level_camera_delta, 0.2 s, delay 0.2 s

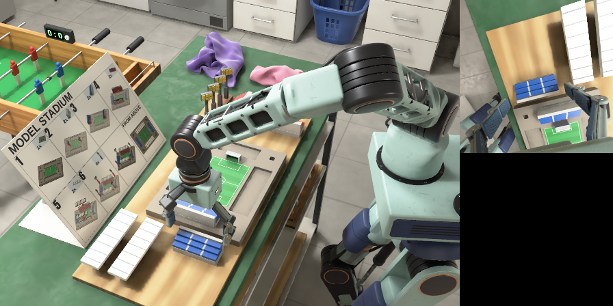R -71 938 771, 0 100 1, -92 0 39, 126. Base. Camera 1016, 0 67 74, 100 0 0

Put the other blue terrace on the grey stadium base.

R500507500499500500500
